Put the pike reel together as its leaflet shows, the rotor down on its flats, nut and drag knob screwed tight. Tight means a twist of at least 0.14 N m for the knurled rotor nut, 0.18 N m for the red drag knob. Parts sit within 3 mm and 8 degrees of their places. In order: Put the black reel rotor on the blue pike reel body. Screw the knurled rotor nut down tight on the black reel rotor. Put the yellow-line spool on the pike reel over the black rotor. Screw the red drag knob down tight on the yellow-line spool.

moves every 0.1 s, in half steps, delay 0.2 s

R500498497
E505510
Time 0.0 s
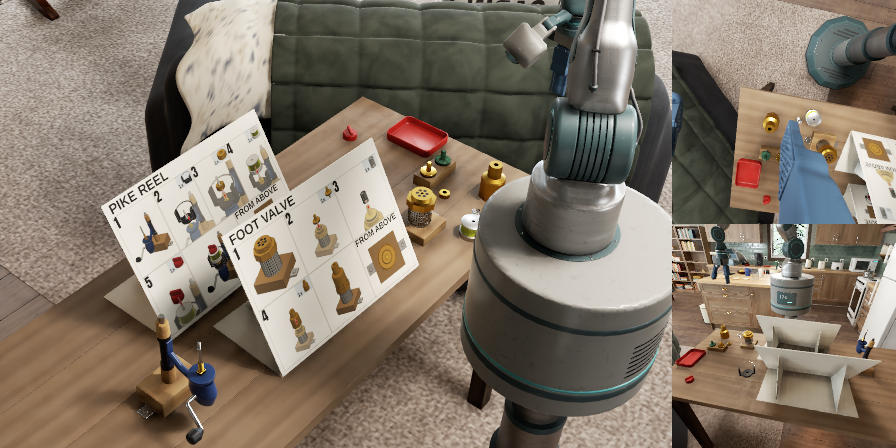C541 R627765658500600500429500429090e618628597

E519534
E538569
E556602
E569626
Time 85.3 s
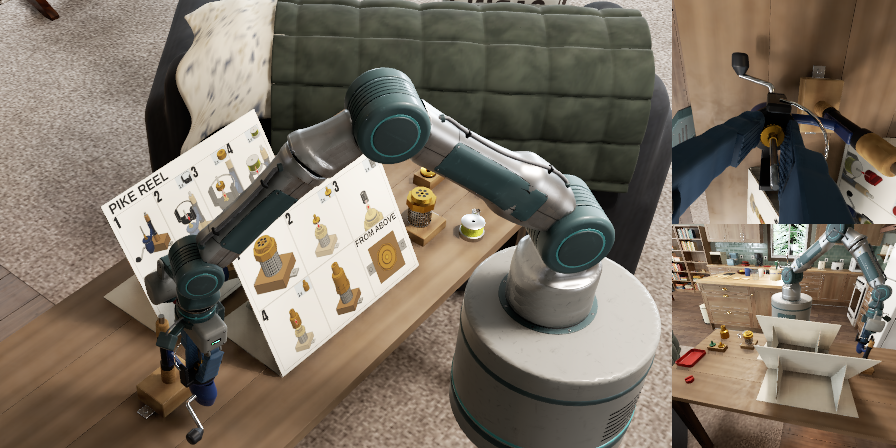C541 R456819519493599509440489579022e531693528

hold
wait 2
R503496500500500500514
R503496500500500500509
hold
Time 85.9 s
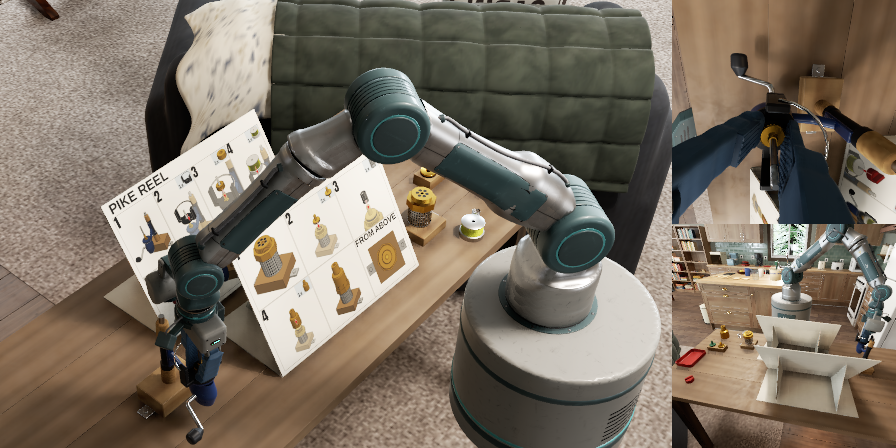C541 R456819519493599509441489580022e531693528

R503498500
hold
hold
hold
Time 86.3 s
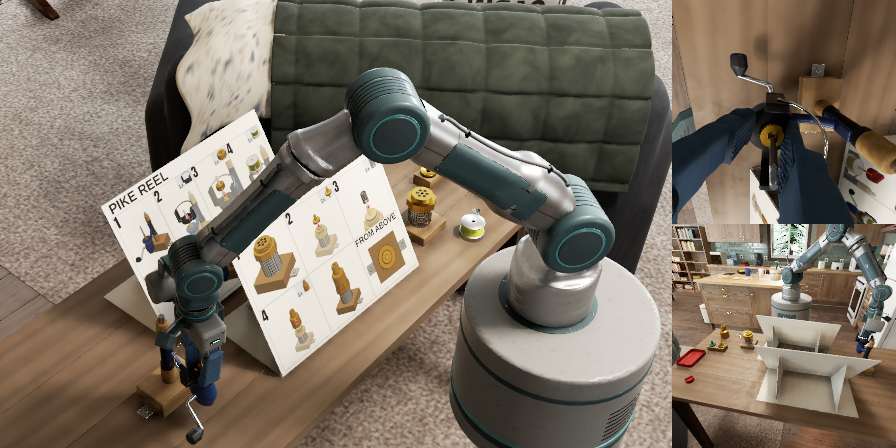C541 R456819519493599509441489580031e531693528

R501496498500478500500
R497496498500446500500
R494496495500424500500
R496496493500416500500
R499496491500414500500
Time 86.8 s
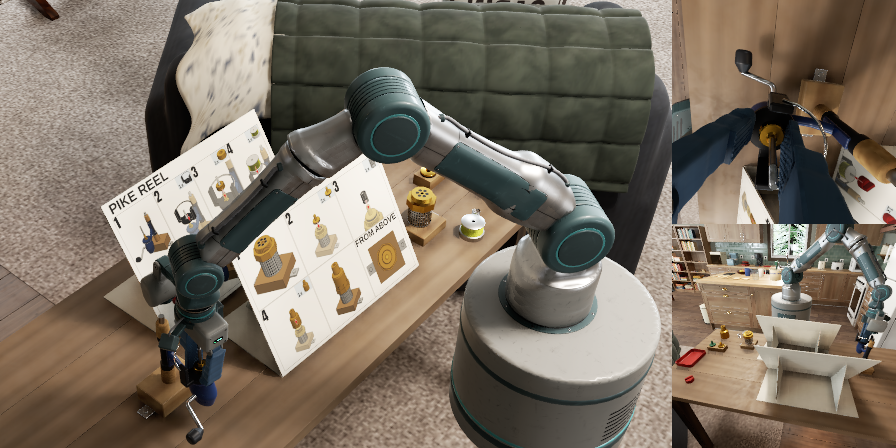C541 R455819519492599508429489569031e531693528

R499496489498416501484
R502498493499436503500
R504500497500468502478
R506498502500500500500
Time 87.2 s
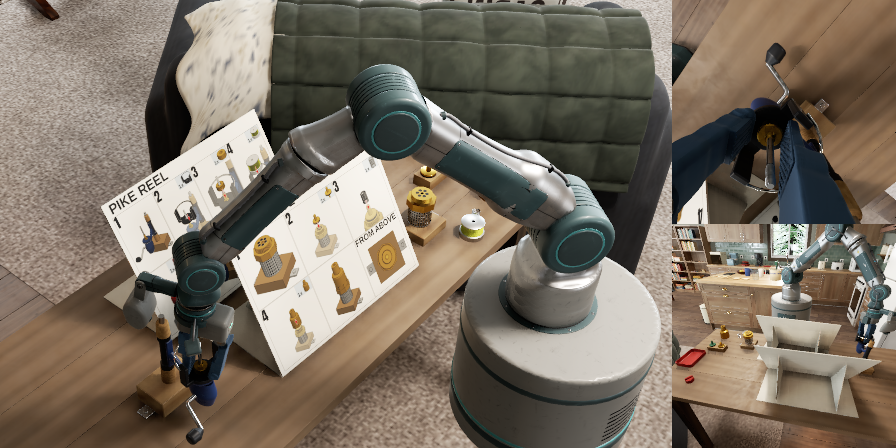C541 R454819517489599502402489517031e532692529

R502498504500522500500
R502498506500534500500
R501496506500538500500
R501496506500534500500
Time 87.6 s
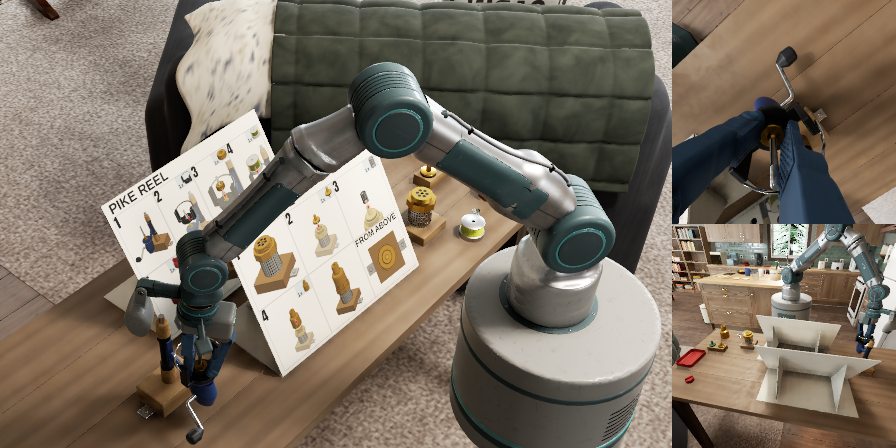C541 R455819516489599501401489512022e532691529

R501498504500524500500
R501498504501518502500
R501498504501514502500
R501498504500514500500
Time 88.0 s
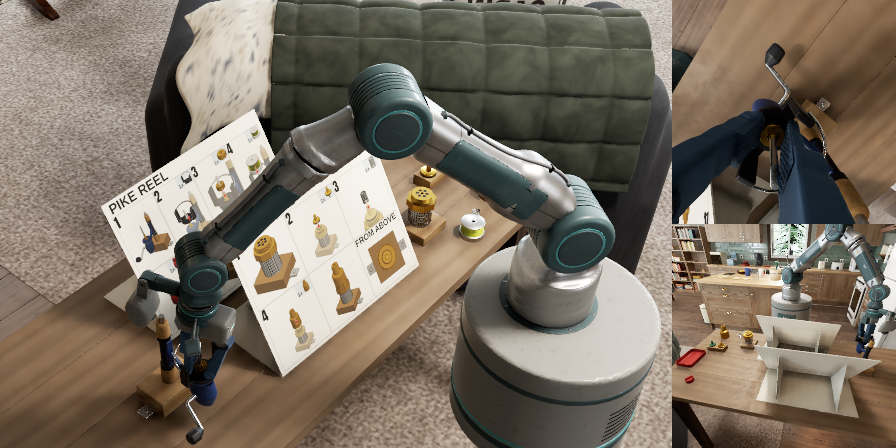C541 R455819517489599503405489530022e532692529

R501498504500514500500
R501498504500520500500
R502498506501528502500
R502498505501530502500
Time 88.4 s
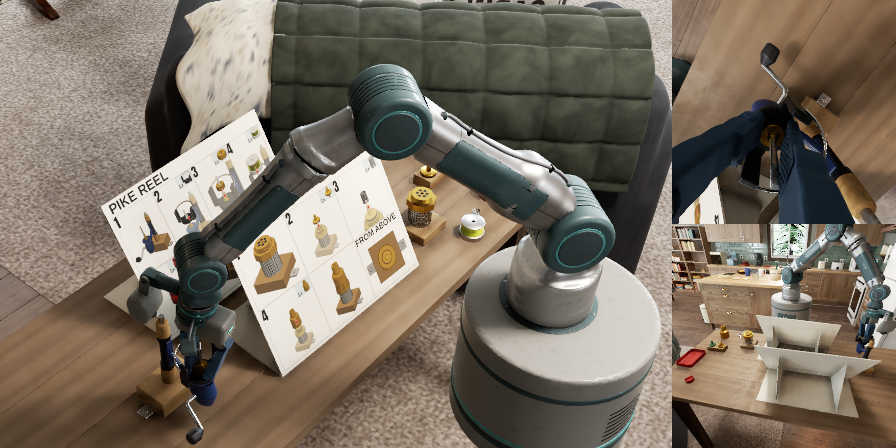C541 R455819517490599504408489538022e532692529

R503498505500524500500
R502498503500518500500
R502498503500514500500
R502498503500514500500
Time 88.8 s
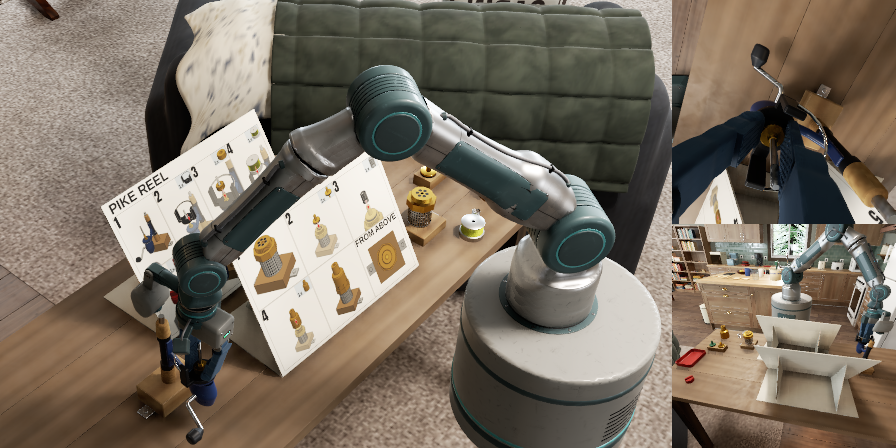C541 R455819518490599506416489553022e532692528

R502498503501514502500
R504498505501520502500
R504498505500528500500
R505498506500536500500
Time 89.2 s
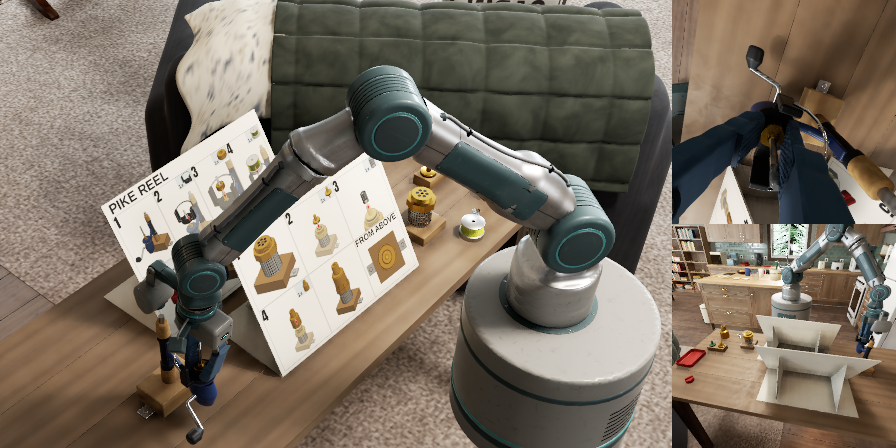C541 R455819518491599507421489560022e531692528

R505498506500538500500
R504498504500530500500
hold
hold
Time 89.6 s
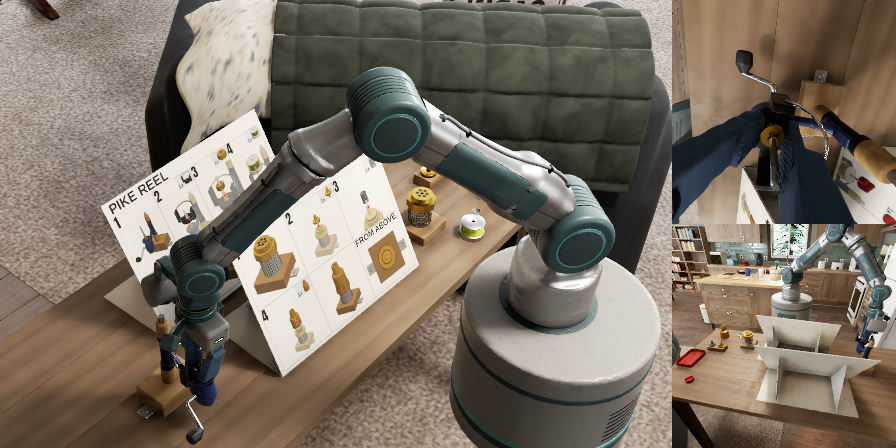C541 R456819519492599508435489576022e531693528

R503496500500500500500
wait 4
R503496500500500500515
R503496500500500500509
hold
hold
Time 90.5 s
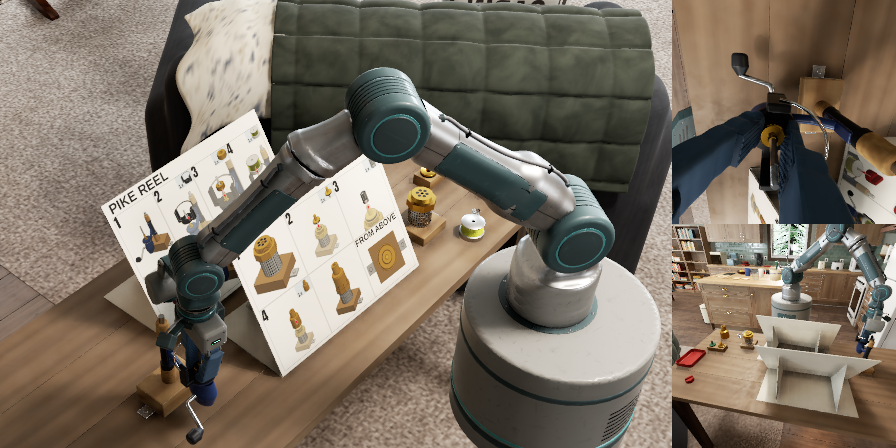C541 R456819519493599509440489579022e531693528

R503498500
hold
R501498498500482500500
R495496496500442500500
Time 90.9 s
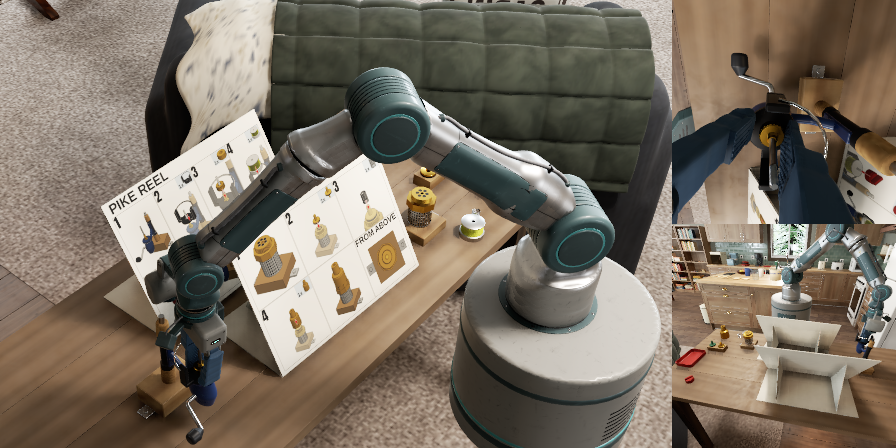C541 R456819519493599509440489579031e531693528

R492496494500406500500
R493498490501390501500
R498498489501408502484
R504498494500450500500
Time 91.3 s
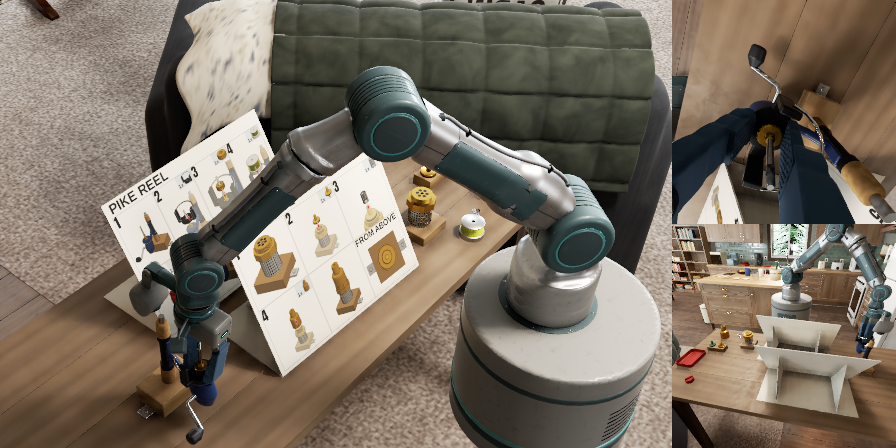C541 R454819517490599504407489536031e531692529

R508498498498490500480
R503498504500518500500
R503498506500534500500
R503498505500540500500
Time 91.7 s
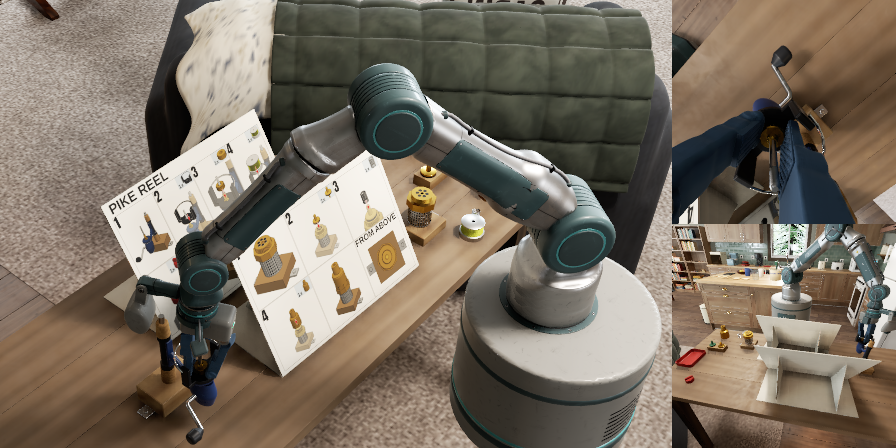C541 R455819516489599502402488517022e532692529

R503498505500540500500
R504498505500538500500
R504498505500538500500
R505498506500538500500
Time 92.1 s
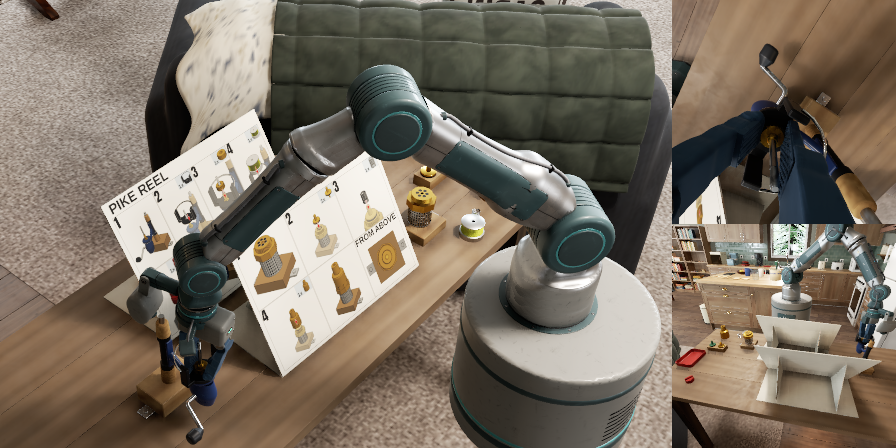C541 R455819517490599505410489541022e532692528

R506498506501538502500
R506498506500538500500
R508498507500538500500
R508498506500538500500
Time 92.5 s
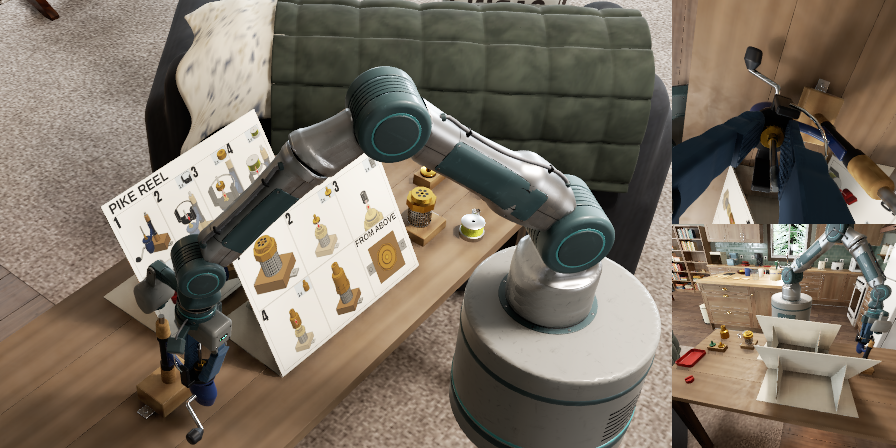C541 R455819518491599507424489563022e531692528

R507498504500530500500
R507498504500518500500
hold
hold
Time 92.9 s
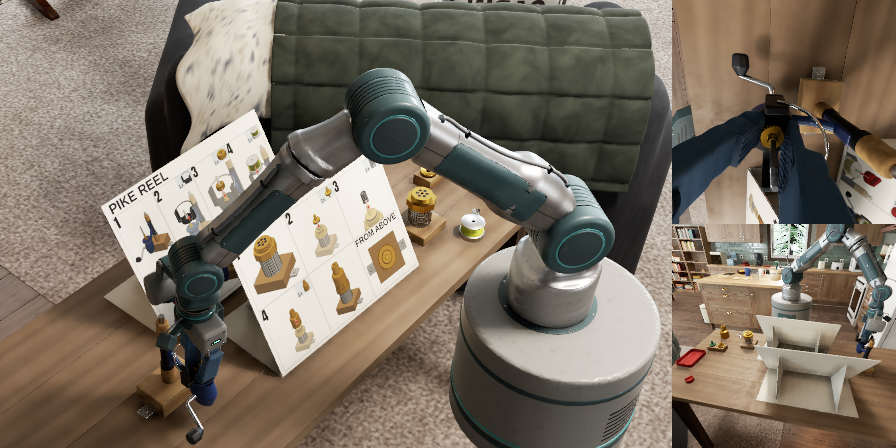C541 R456819519493599509440489579022e531693528

R506498502500514500500
R508498503500526500500
R508498503500522500500
hold
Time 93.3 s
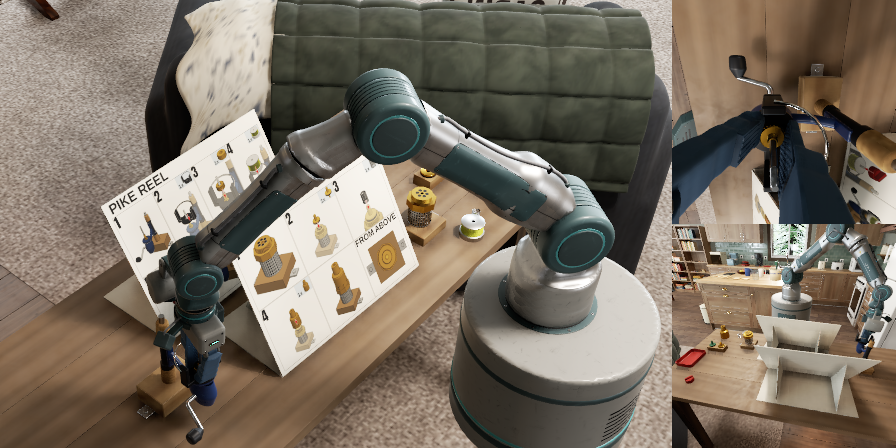C541 R456819519494599510445488583022e531693528

hold
R503496499500500500500
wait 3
R503496499500500500514
R503496499500500500509
hold
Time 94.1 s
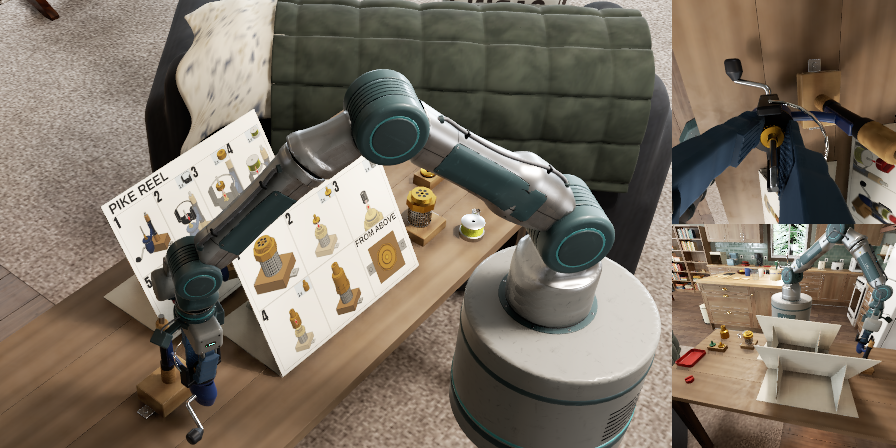C541 R456819519494599510451488586022e531693528

hold
R503498499500498500500
R501496498500466500500
R495496497500424500500
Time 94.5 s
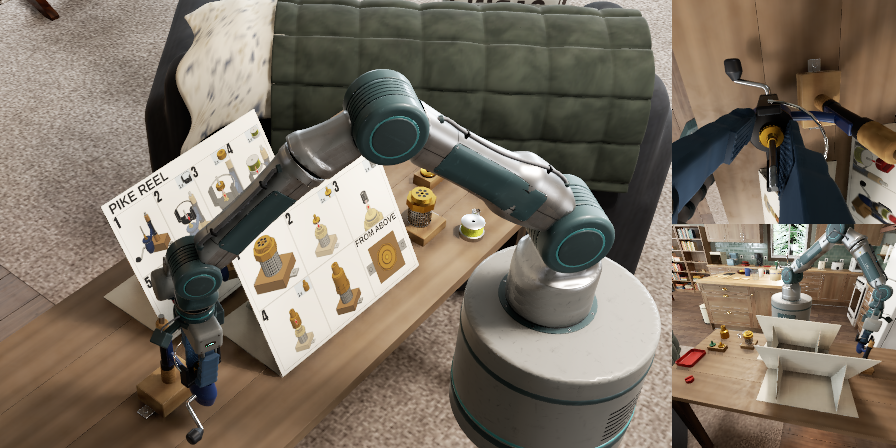C541 R456819519494599510451489586031e531693528

R493496493500396500500
R494498489500392500484
R501498492500424500500
R505498496500466500478
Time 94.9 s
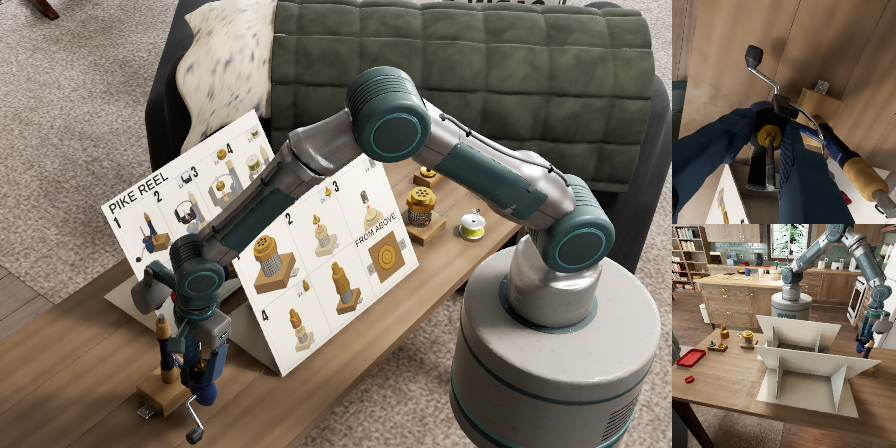C541 R454819518490599506414489550031e531692528

R506498500500504500500
R504498505498526501500
R504498505498536501500
R504498505500540500500
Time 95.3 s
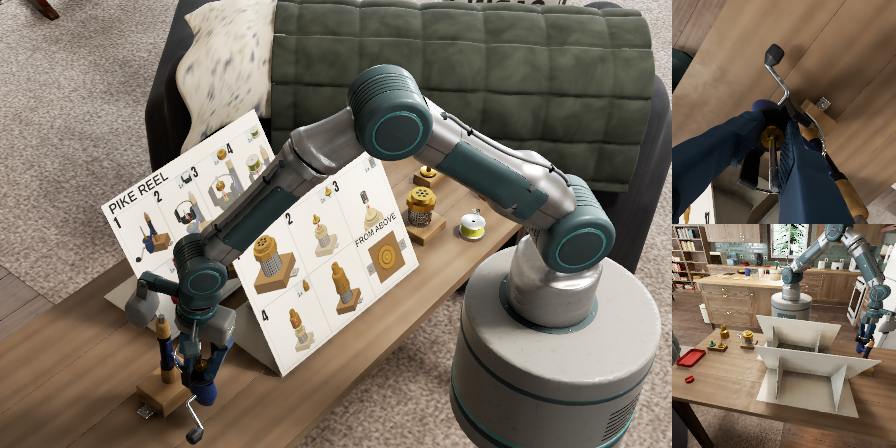C541 R455819517489599504406489531022e532692528

R504498505500532500500
R503496501500496500500
hold
hold
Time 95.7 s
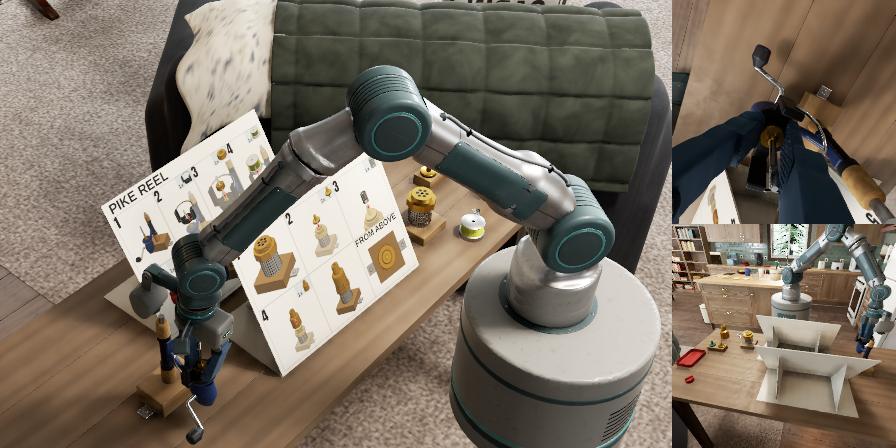C541 R455819517491599505414489550022e531692528

R502496499
hold
R502496499501500502500
R502498499501512502500
R501498502501526502500
R501498502499526503500
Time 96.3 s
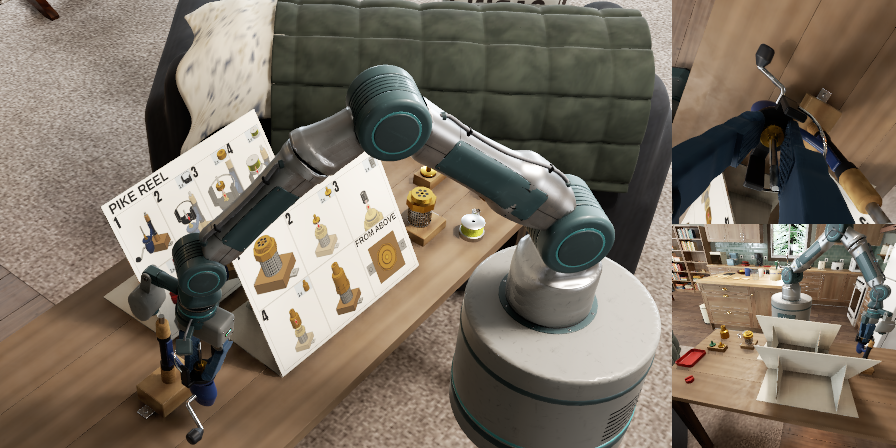C541 R455819517490599505411489545022e532692528

hold
hold
R498498501500504500515
R497498502500504500508
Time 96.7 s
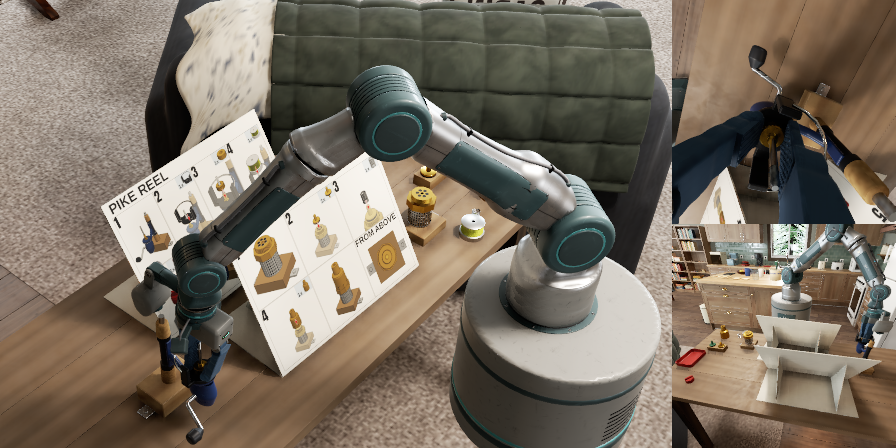C541 R455819518490599506417488555022e532692528

R497496502
R499488503
R506462501
R506434498
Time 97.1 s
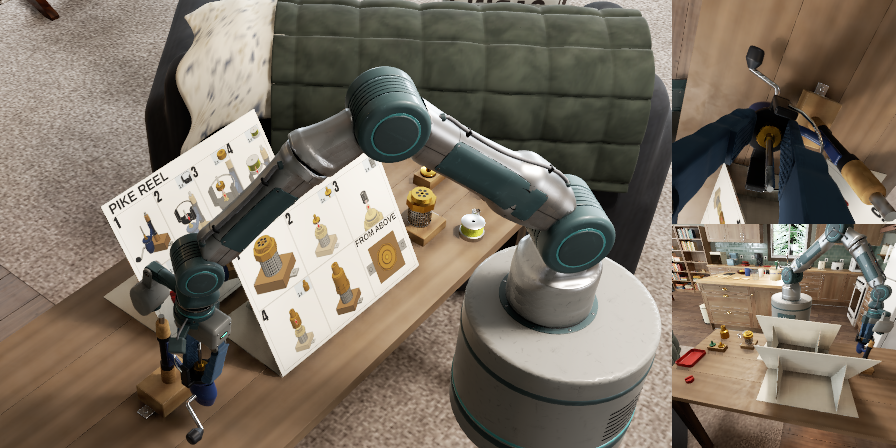C541 R454819518490599506418489556031e531693528

R504414499
R504412499
R507428507502500499504
R516448516502500499505
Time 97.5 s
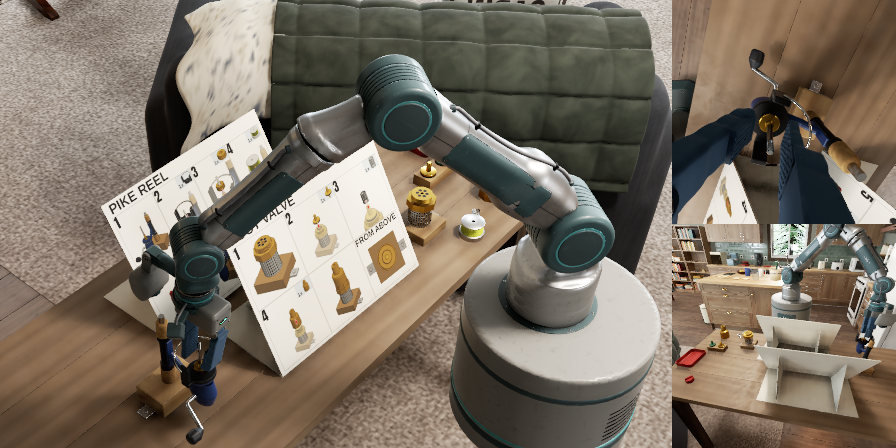C541 R455809518490599506418488556031e536687529

R536456541
R558450567499500498506
R578446589499498498500
R588452597500496500505
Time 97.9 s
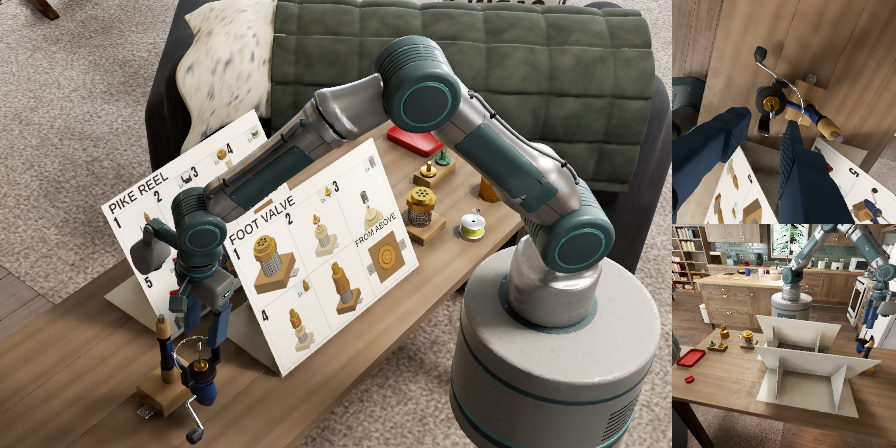C541 R457797521490599507418488556036e542680532

R596464599
R600478597501498497504
R604494597499498496500
R607508595501496497505
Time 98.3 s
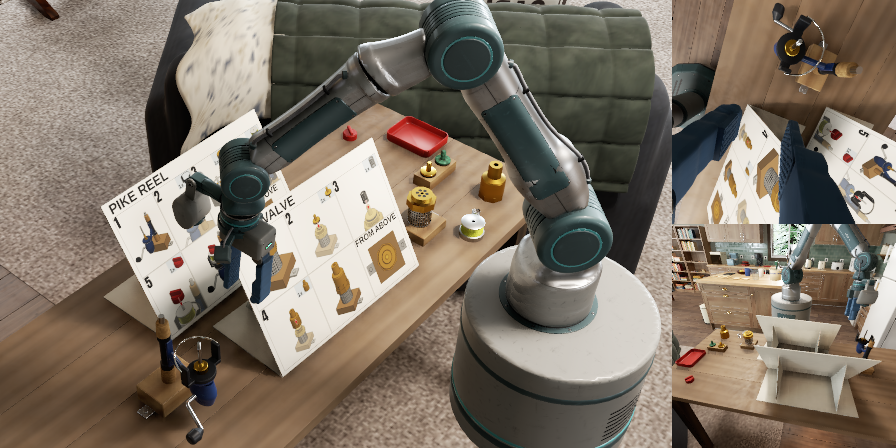C541 R474788540490599506417488555045e558668541

R609520594501496497500
R608528592501496497504
R605534592501496497500
R603536594501496497505
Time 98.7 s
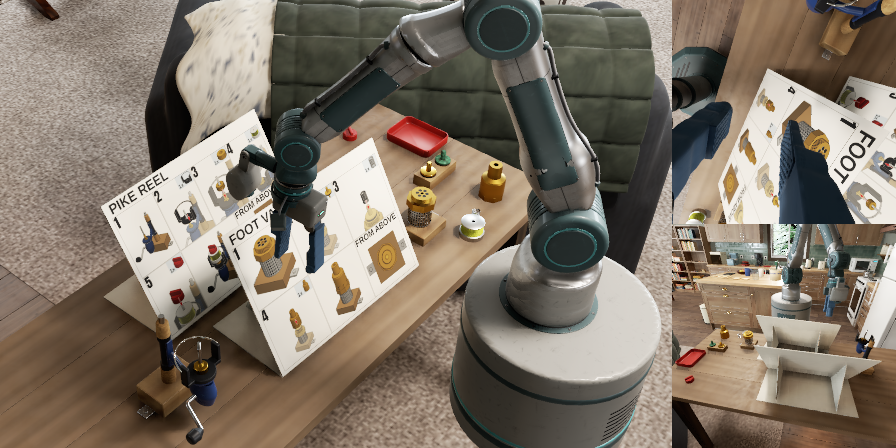C541 R495789559491599505416490553054e571661549

R602536595501496497500
R601534596501496497500
R604530594501496497500
R605528594501496497500
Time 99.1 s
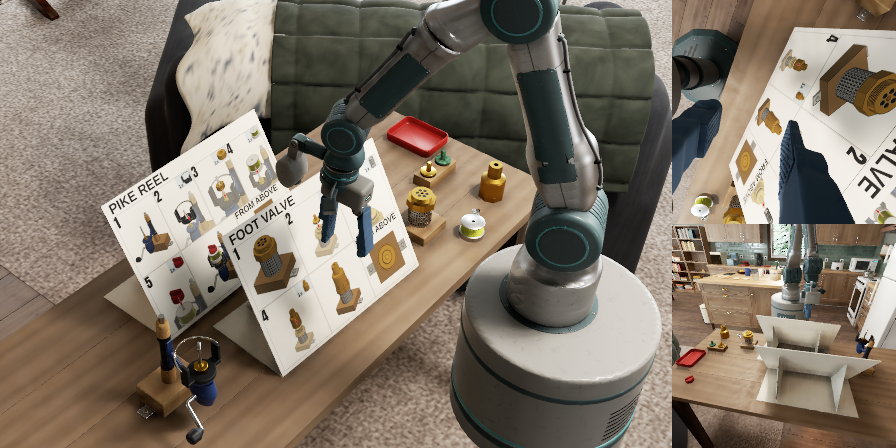C541 R517797580492600503414491550063e579659557

R604528598
R603530598503496496500
R601530597503496496500
R601530595503496496500
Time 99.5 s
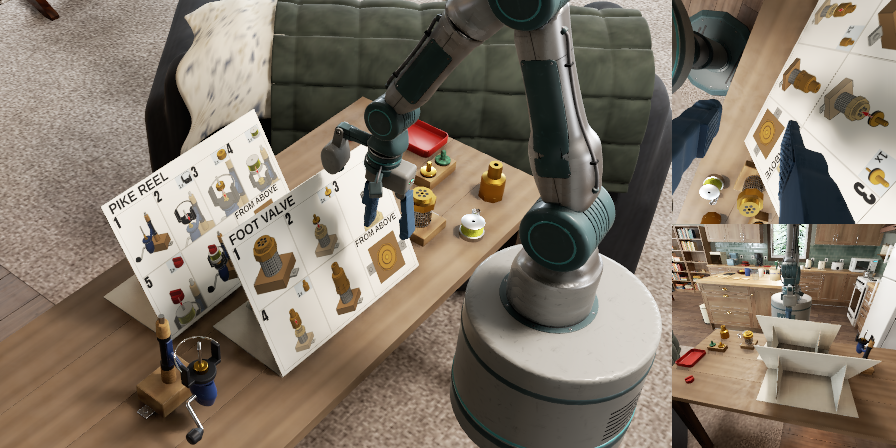C541 R535802597492600502413492548063e583659564

R603532597
R604536599501496497500
R603536600501496497500
R601538597503496496500
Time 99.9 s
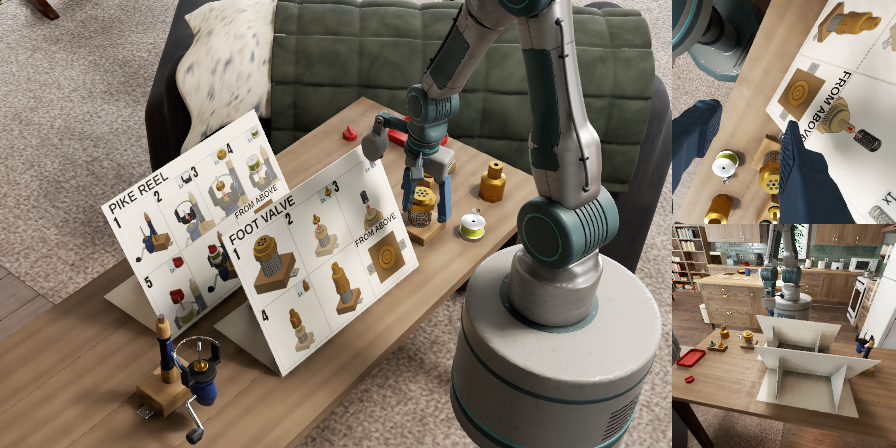C541 R555809617493600502411493546063e587662577

R597542597503498496500
R591552596503498496500
R575566582
R555580558501498497500
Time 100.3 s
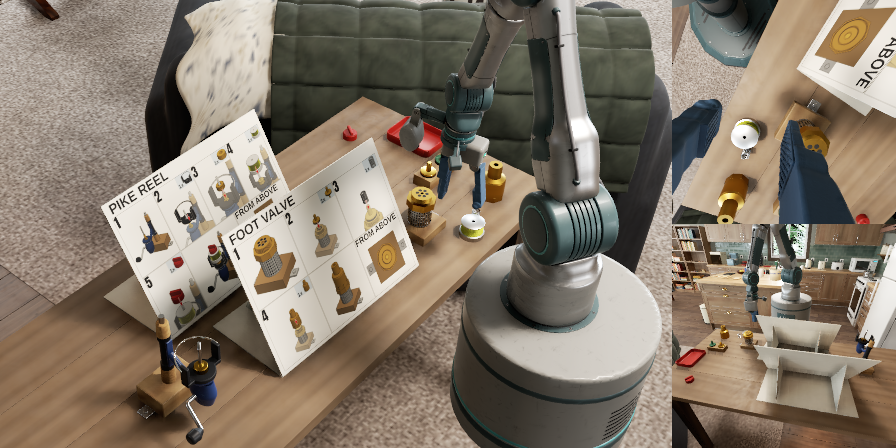C541 R575817636493600502410493543063e593668594

R530582530
R513572509
R502544499
hold
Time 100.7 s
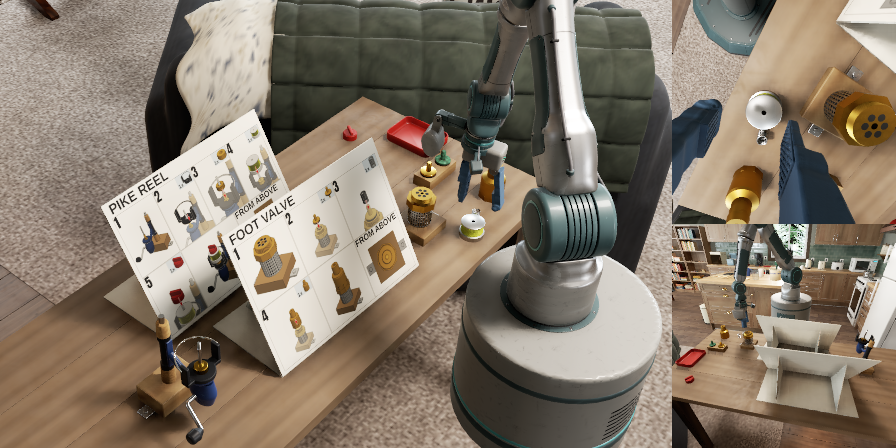C541 R587833650494600501410494542063e597682614

hold
R501498497502500499500
hold
hold
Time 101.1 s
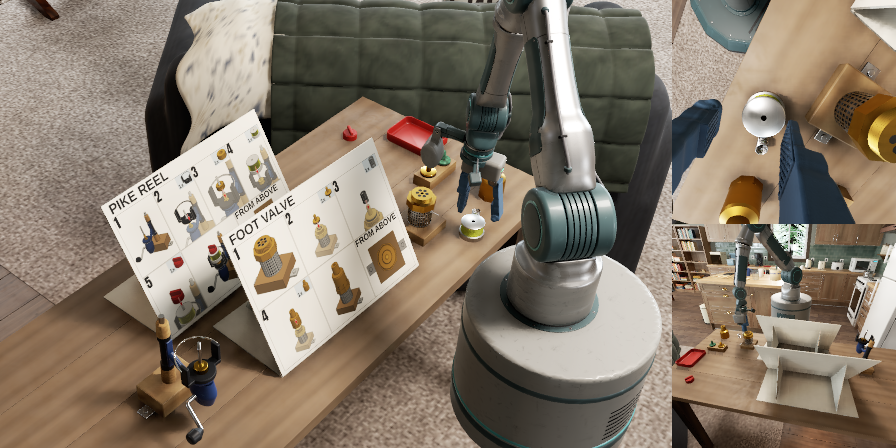C541 R587837649495600502410494542063e597684615

R495514498
R493532499
R493544499
R497540499
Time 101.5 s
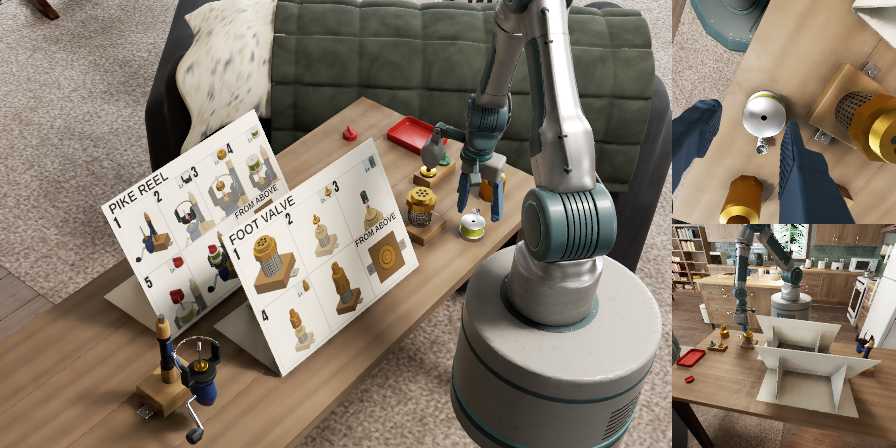C541 R587838649495600502410494542063e596684616

R498530496
R500518496
R500508496
hold
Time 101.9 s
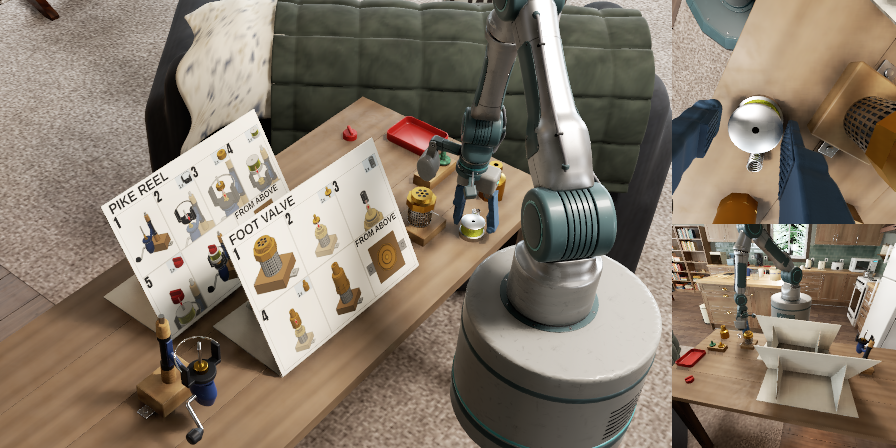C541 R586847650495600502410495542063e595691622

hold
R499498498500500500460
R499498498500500500460
R499498498500500500460
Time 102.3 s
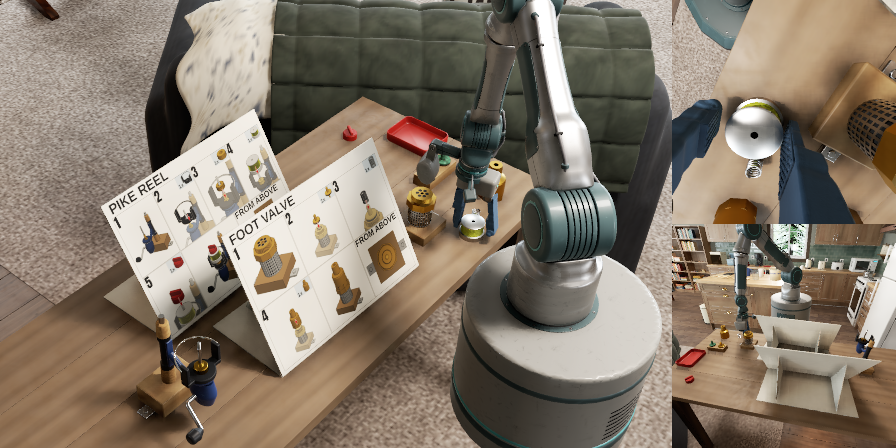C541 R586848649495600502410495542063e594692623

R501498497502500499460
R501498497502500499490
R501498497500498500490
R501498497500500500490
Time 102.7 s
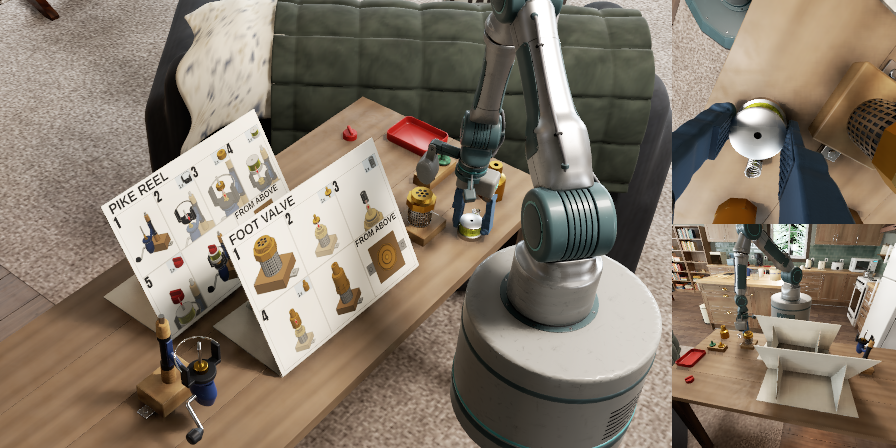C541 R586848650495600502410495542050e594692623

R501498497500500500500
hold
hold
hold
hold
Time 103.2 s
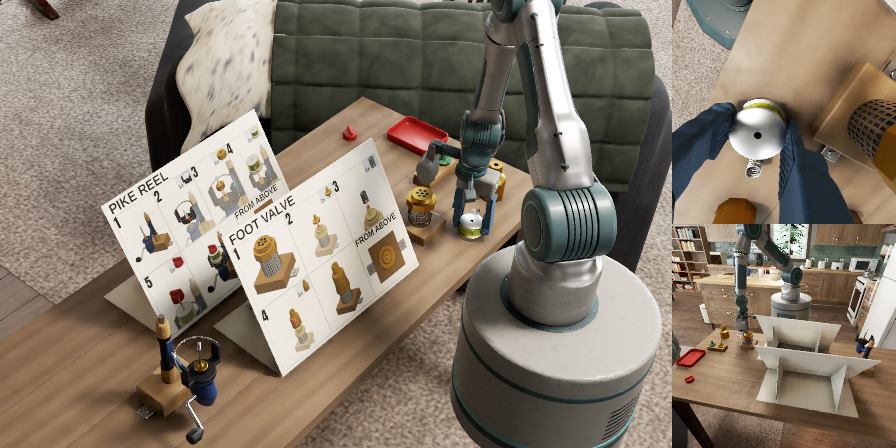C541 R586848649495600502409495542050e594692623

hold
hold
R497498495
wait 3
R498468496
R496436495
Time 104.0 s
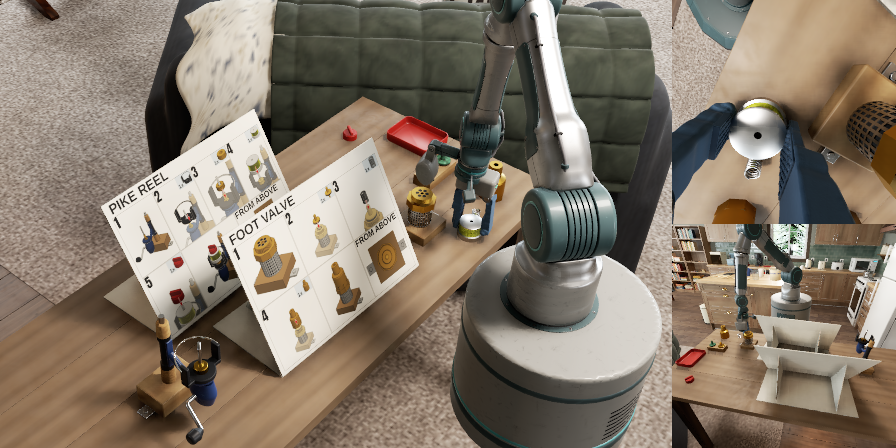C541 R586848649495600502409495542050e594692623

R488400488
R476386476
R453386456
R435400436
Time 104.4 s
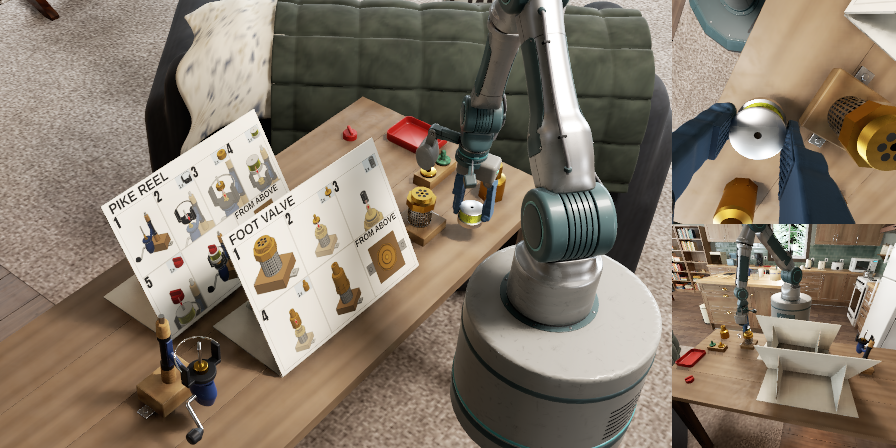C541 R584834648495600503409495542050e595683615

R424416416
R421428407
R418440399
R415446398
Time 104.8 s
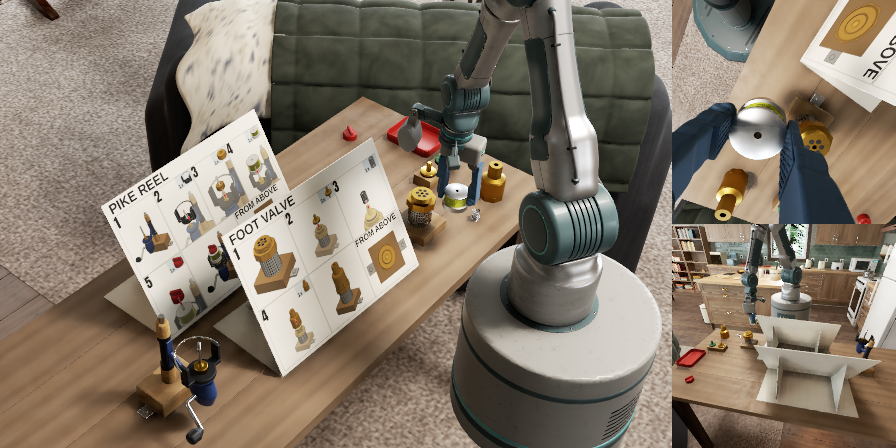C541 R571815635496600503409495542050e591668594

R410454401
R406460403
R402466402
R401470401
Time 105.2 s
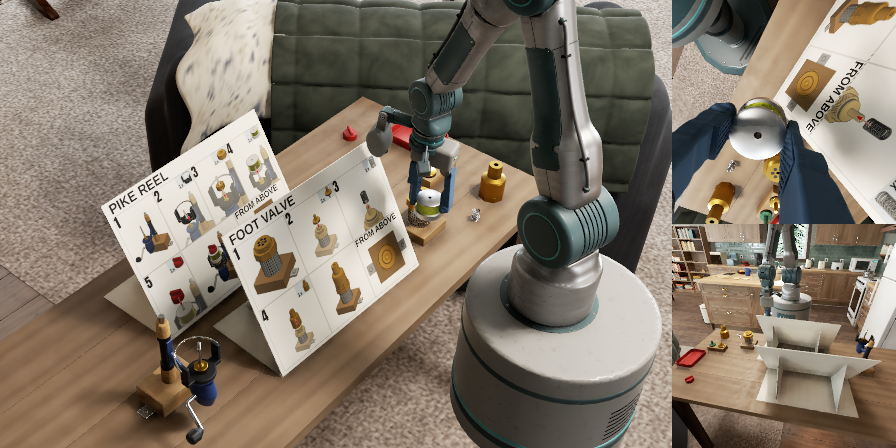C541 R554805615496600503409495542050e588661575

R399472402
R397472402
R397472402
R396472401
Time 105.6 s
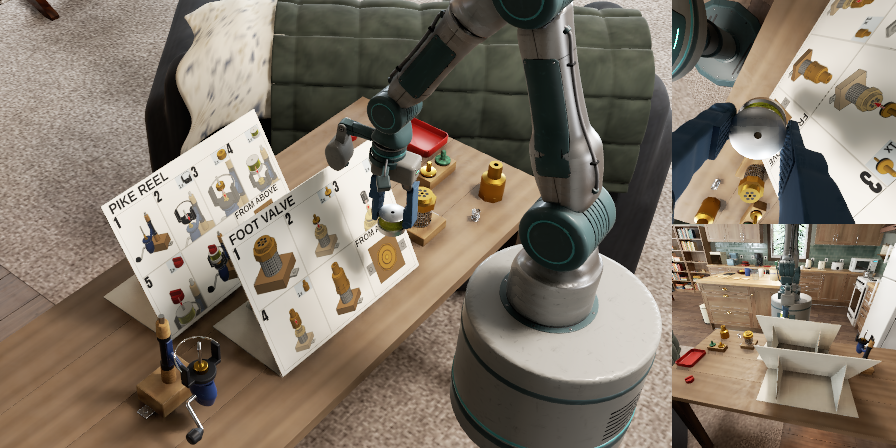C541 R534800596496600503409495542050e584659563

R400478399
R404482399
R404486399
R400486399
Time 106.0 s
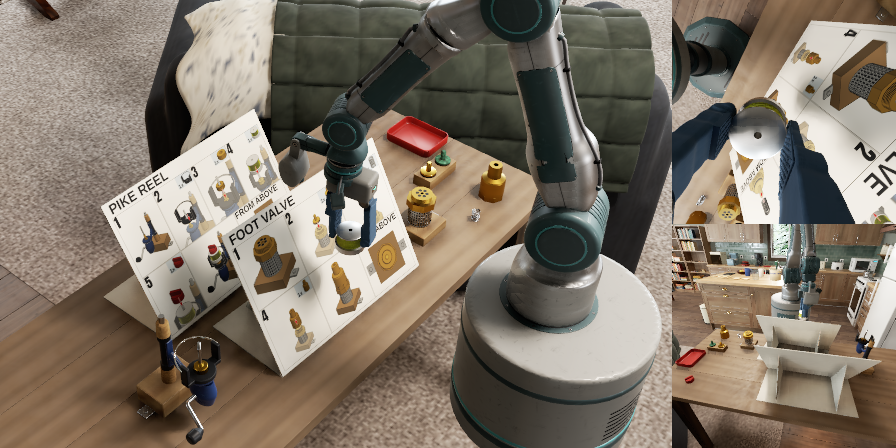C541 R514795577496600503409495542050e578659556

R397488398
R395490399
R397492402498498501500
R396492405498496501500
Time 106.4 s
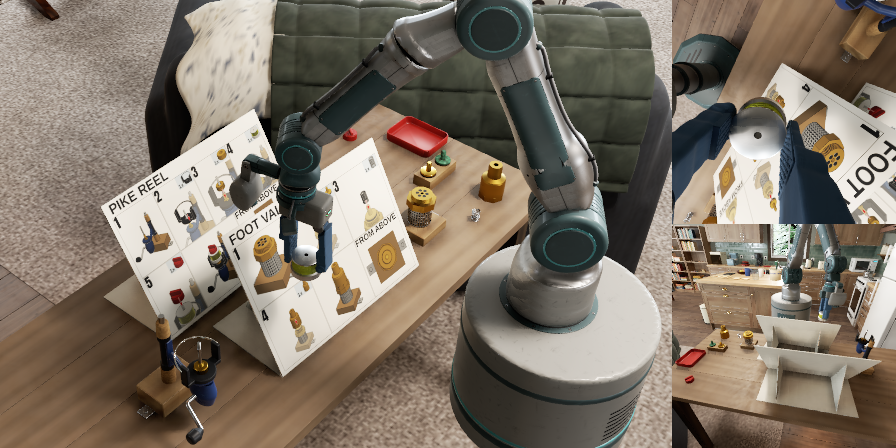C541 R493792557496600503409495542050e567663549

R396490405
R397488404
R401490406
R405494411
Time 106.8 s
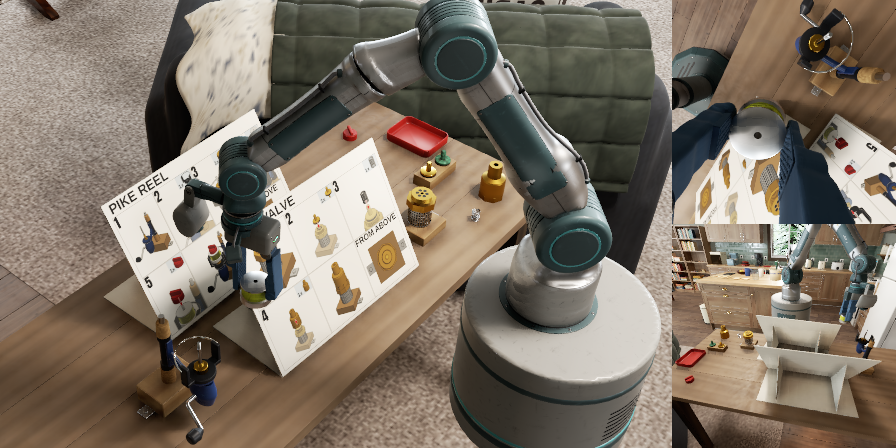C541 R472791538497600503409496541050e554670542

R420500424
R437504443
R466518467
R488528488
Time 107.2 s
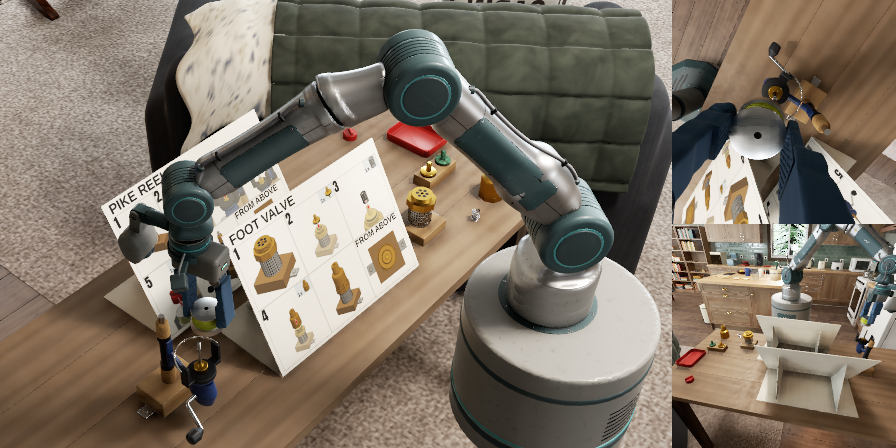C541 R454790521497600503409496541050e542680534

R501522497
hold
hold
hold
